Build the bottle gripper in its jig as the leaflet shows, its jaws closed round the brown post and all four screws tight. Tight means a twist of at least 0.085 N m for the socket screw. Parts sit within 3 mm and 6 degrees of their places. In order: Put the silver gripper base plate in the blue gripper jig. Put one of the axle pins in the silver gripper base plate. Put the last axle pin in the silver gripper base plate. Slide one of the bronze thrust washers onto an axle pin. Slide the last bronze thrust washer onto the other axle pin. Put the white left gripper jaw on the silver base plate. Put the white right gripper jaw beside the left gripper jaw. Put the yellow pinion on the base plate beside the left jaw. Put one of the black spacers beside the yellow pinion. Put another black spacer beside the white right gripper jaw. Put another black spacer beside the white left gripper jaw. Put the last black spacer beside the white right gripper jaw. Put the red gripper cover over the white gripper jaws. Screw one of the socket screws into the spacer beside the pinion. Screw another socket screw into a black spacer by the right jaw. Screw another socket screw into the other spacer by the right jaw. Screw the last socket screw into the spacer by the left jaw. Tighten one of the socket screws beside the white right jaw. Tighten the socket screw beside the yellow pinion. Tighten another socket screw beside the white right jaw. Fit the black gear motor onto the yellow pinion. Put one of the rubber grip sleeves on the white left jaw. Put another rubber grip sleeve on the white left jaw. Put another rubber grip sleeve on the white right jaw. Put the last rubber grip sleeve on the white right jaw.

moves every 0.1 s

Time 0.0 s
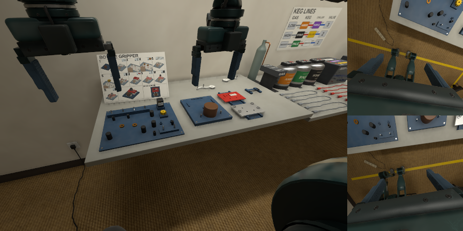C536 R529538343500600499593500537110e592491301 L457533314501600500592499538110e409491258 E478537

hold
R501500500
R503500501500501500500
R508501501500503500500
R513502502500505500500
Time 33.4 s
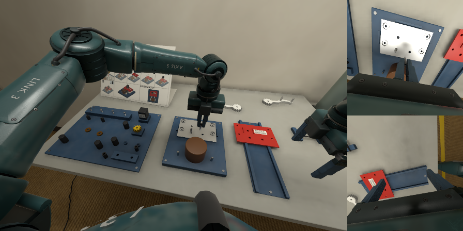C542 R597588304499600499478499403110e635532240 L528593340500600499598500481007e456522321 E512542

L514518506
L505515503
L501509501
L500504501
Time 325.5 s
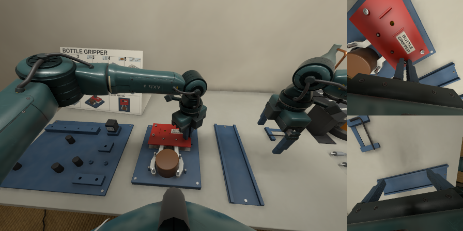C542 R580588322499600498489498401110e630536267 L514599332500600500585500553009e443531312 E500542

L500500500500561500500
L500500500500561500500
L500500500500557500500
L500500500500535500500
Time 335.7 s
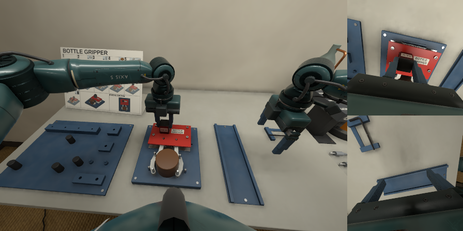C542 R580588322499600498489498401110e630536268 L493594340500600500600500491035e425530309 E500542

L500505500
L500502500e501497500
L500499500
L500497500
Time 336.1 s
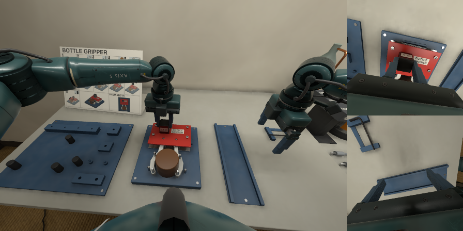C542 R580588322499600498489498401110e630536267 L493593340500600500600500491035e425529309 E500542

L500496500
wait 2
L500497500
L500498500
L500499500
L500500500500500500510
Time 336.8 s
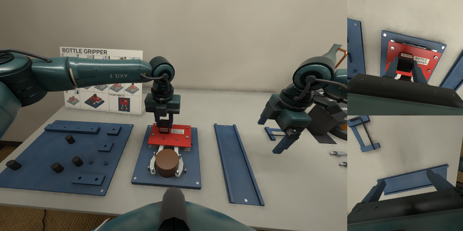C542 R580588322499600498489498401110e630536267 L493594340500600500600500491035e425529309 E500542

hold
hold
hold
hold
L500497499
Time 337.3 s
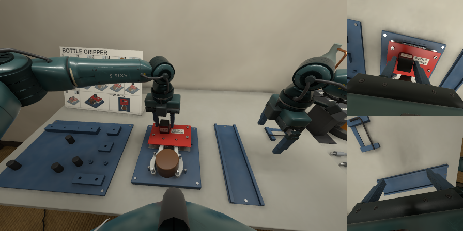C542 R580588322499600498489498401110e630536267 L493593340500600500600500491045e425529309 E500542

L500490499
L499478500
L496470499
L486472495
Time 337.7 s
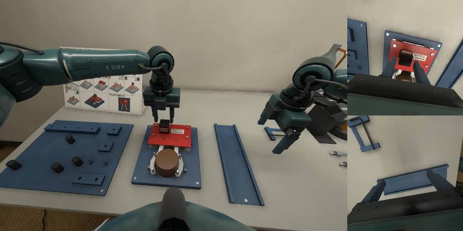C542 R580588322499600498489498401110e630536267 L492585340500600500600500491045e424525308 E500542

L475480490
L461494485
L451506481499500500489
L445513479499499500500e451504474
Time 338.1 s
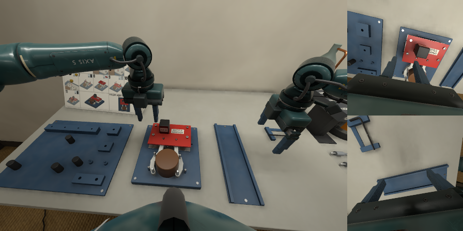C542 R580588322499600498489498401110e630536267 L477581334500600500600500491039e409524302 E500542

L443515479
L442515478
L442515477
L443515478
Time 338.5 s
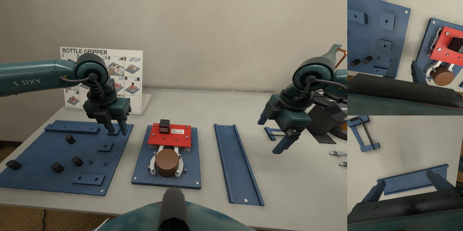C542 R580588322499600498489498401110e630536267 L452588324501600499600499492034e387528285 E500542

L443515478
L445515479500499501500
L447516479
L455517482
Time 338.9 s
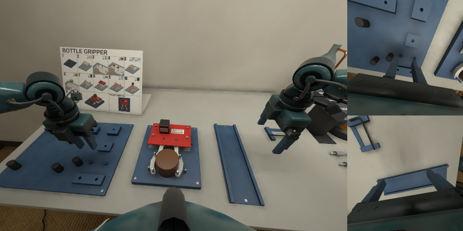C542 R580588322499600498489498401110e630536267 L429594314501600500600499493034e373534264 E500542

L467516487
L480515493
L490512497
L496507499
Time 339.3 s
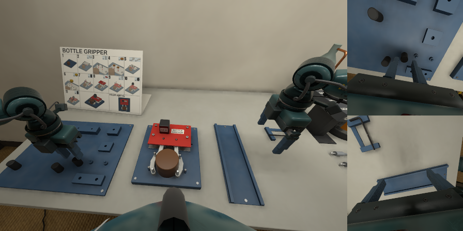C542 R580588322499600498489498401110e630536267 L419601310501600499600499493034e370537254 E500542

L499504500
hold
hold
hold
L500503500
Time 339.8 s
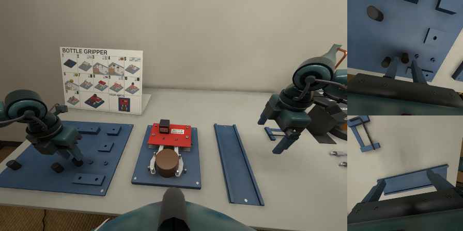C542 R580588322499600498489498401110e630536267 L418602310500600499600500493034e370537254 E500542

L500507500
L500511500
L500512500
L500509500
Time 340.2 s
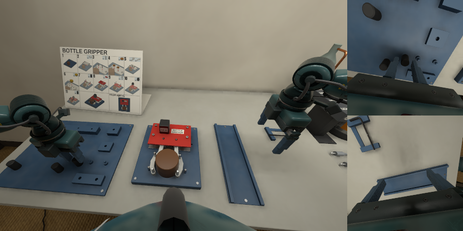C542 R580588322499600498489498401110e630536267 L418606310500600499600500493034e370538255 E500542

L500505500
L500503500
hold
hold
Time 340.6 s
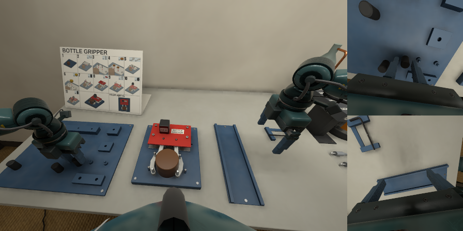C542 R580588322499600498489498401110e630536267 L418607310500600499600500493034e370538255 E500542

L500500500500500500466
hold
hold
hold
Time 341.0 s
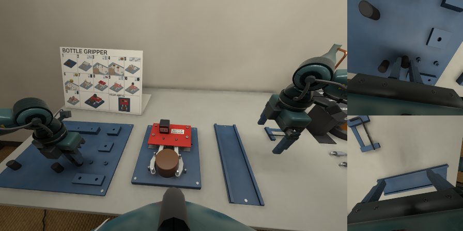C542 R580588322499600498489498401110e630536267 L418607310500600499600500493020e370538255 E500542

hold
hold
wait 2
L500496500
L501490500
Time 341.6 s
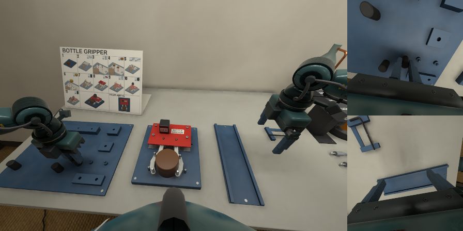C542 R580588322499600498489498401110e630536267 L418606310500600500600500493018e370538255 E500542

L505483499500502500500e501494500
L511477497500505500500e501493503
L523476496501509500500e504492511
L536478494501513500500e507491521
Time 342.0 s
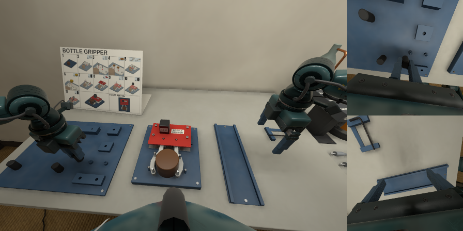C542 R580588322499600498489498401110e630536267 L424598309500600500599500486018e371536257 E500542

L547480492501515500500e511489530
L555482491502515499500e517488538
L558485489502515499500e522486542
L559486489501516499500e531484547
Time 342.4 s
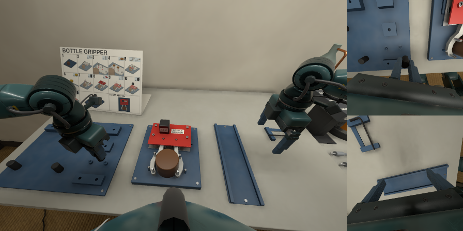C542 R580588322499600498489498401110e630536267 L449589305501600503592500461018e378530272 E500542

L560487490501517500500e537483549
L560487490502516500500
L558490489502516499500
L555494490502515499500
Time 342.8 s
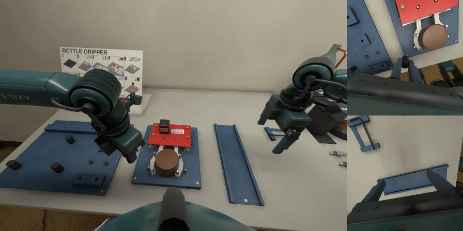C542 R580588322499600498489498401110e630536267 L474584301501600505580502440018e396523293 E500542

L544501492501513500500
L531508495501509500500e531499519
L516511498501506499500e516502509
L506511499
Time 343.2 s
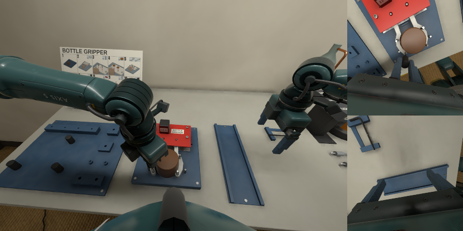C542 R580588322499600498489498401110e630536267 L485587299502600507572503431018e410522302 E500542

L501508500
L500504500
hold
L500501500
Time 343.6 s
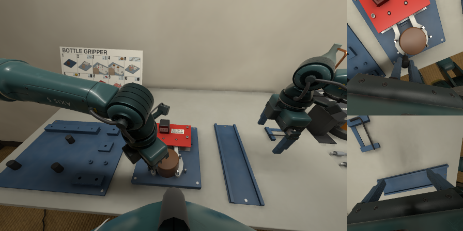C542 R580588322499600498489498401110e630536267 L486589299502600507572503431018e410524302 E500542

hold
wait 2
L499501501
L499503501501500501500
L499507501501501501500
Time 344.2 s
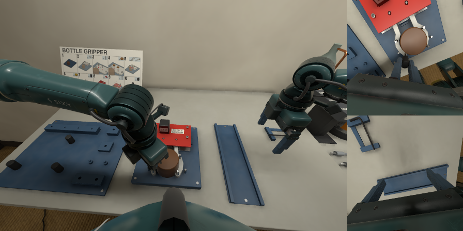C542 R580588322499600498489498401110e630536267 L485590299502600507572503431018e410524302 E500542

L499509501
L500510501
L500510501
L500507500
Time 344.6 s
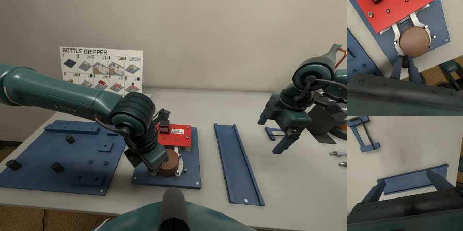C542 R580588322499600498489498401110e630536267 L485594299501600508572504430018e411526303 E500542

L500504500
hold
L500501501
hold
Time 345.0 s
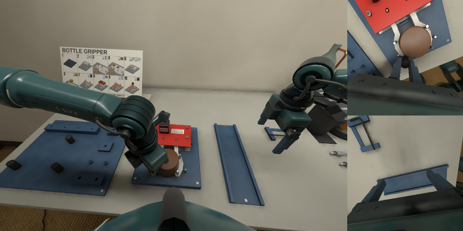C542 R580588322499600498489498401110e630536267 L485595299501600508572504430020e411527303 E500542

hold
L500503500
L500506501
L500510501
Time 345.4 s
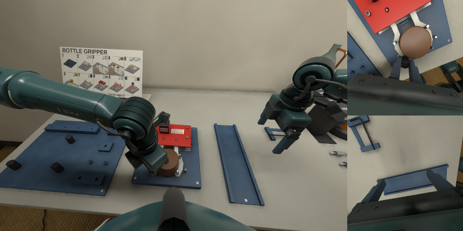C542 R580588322499600498489498401110e630536267 L485596300501600508572504430021e411528303 E500542

L500513501
L500513501
L500510501
L500510501
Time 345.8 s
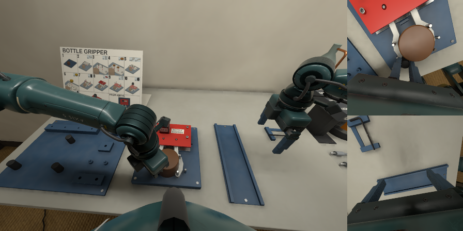C542 R580588322499600498489498401110e630536267 L485600300502600508572504430021e411530304 E500542

L500513502
L500514502
L500513502
L500512502
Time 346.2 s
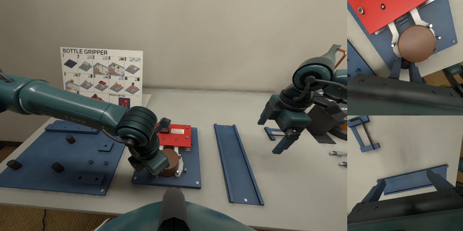C542 R580588322499600499489498401110e630536268 L485601300501600508571505430021e412531305 E500542

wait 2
L499510502
L499508501
L499505501
L499501501
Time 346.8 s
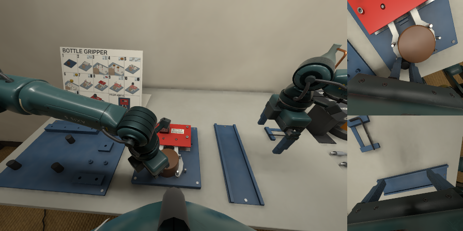C542 R580588322499600498489498401110e630536267 L485601300502600508571505430021e412531304 E500542

L499497500
L499494500
L499495500
L499495500
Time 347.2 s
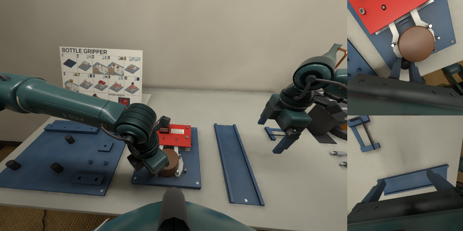C542 R580588322499600498489498401110e630536267 L485600300502600507572504430021e411530304 E500542

hold
hold
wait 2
L499500499
L499501499
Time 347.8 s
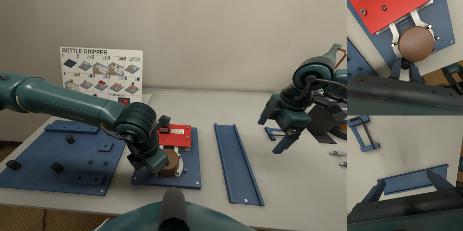C542 R580588322499600498489498401110e630536267 L485600300502600507572504430021e411530304 E500542

L499502500
L499502500
L499502500500500501510
L499502499500500501508
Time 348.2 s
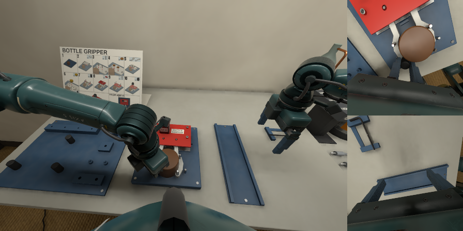C542 R580588322499600498489498401110e630536267 L485600300501600508572505430028e411530304 E500542

hold
L500500500
L500499500
L500496500
L500491499
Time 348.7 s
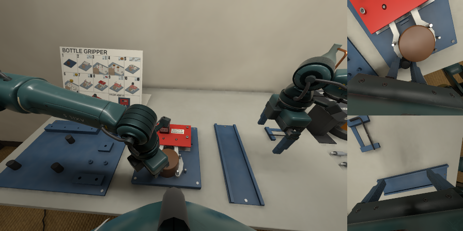C542 R580588322499600498489498401110e630536267 L485600300501600508572505430029e412530304 E500542

L498481499500498500500e496487497
L493474500500496499500e490482492
L482476502500492499500
L469483503499487499505
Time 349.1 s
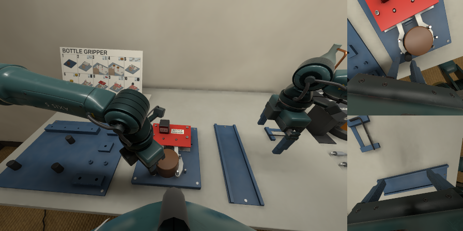C542 R580588322499600498489498401110e630536267 L481591300501600508576504435029e407524300 E500542

L456493504499483499500
L446500504498480499500
L440504504498479500500
L439505504498480500500
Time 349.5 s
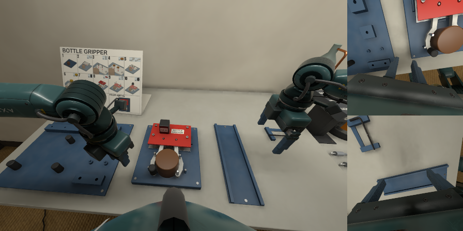C542 R580588322499600498489498401110e630536267 L460589302501600506591502459034e386527284 E500542

L438506504498480500500e459512442
L438506504498480500500e466512441
L439507504498480500500e475512444
L440508504498480500500
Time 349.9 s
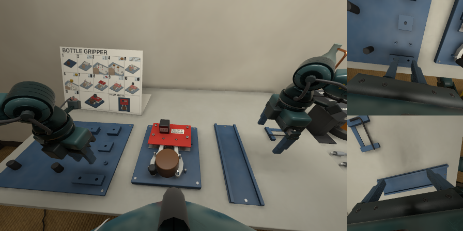C542 R580588322499600498489498401110e630536267 L434592303501600503599499487034e371533259 E500542

L441509505498479500500
L444511504498480501500
L455513503498482501500
L466513503498484500500
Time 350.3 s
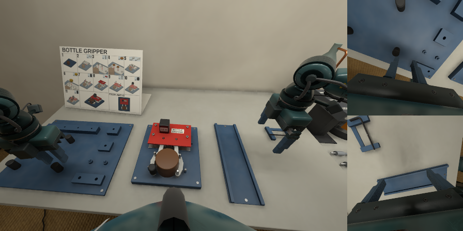C542 R580587322499600498489498401110e630536267 L411596304501600500599499516034e368538242 E500542

L479512502499489500500
L490511501500494501500
L497507500500497501500
L499504501
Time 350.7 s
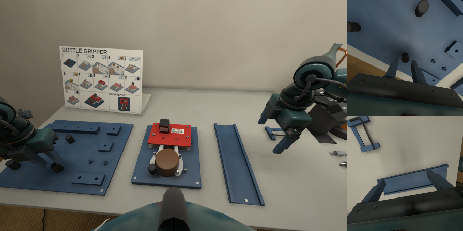C542 R580587322499600498489498401110e630536267 L405601304501600499596500528034e367539240 E500542

hold
hold
L501500500
hold
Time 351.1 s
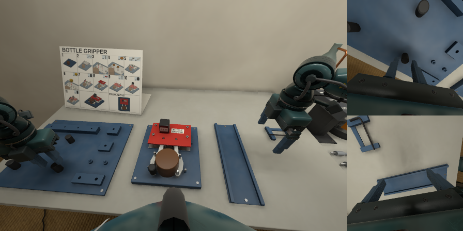C542 R580587322499600498489498401110e630536267 L405601305501600499596500528034e367539240 E500542

hold
hold
L500503500
L500507500
L500511500
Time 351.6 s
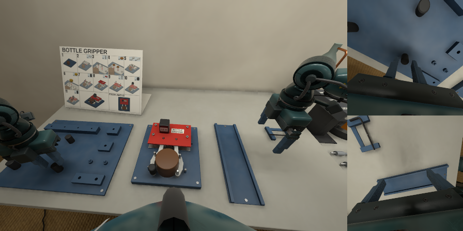C542 R580587322499600498489498401110e630536267 L405603305501600499596500528034e367539240 E500542

L500512499
L500509500
L500505500
L500503500
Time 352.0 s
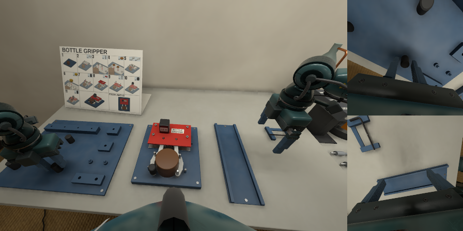C542 R580587322499600498489498401110e630536267 L405606305500600499596500528034e367539241 E500542

hold
hold
L500500500500500500466
hold
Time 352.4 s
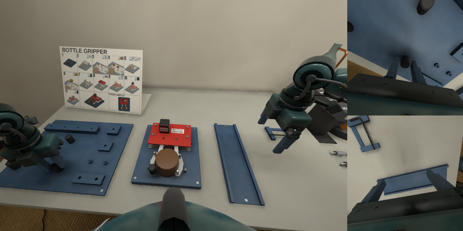C542 R580587322499600498489498401110e630536267 L405607304501600499596500528031e367539241 E500542

hold
hold
hold
hold
L500495500
